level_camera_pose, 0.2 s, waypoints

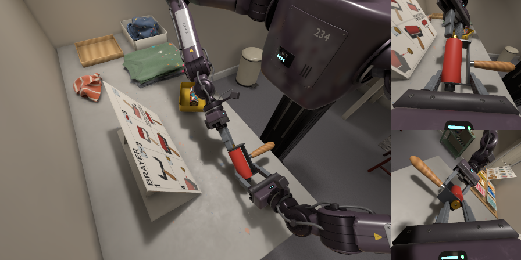R 127 534 325, 42 50 -76, -36 -68 -64, 29. L 185 588 249, -44 42 79, 87 0 49, 65. Camera 669, 1 81 58, 100 -1 0
R532634331542550424464432436029 L546647312456542579587500549065

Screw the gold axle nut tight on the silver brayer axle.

R532634331542550424469429437000 L546647312456543579587500549025
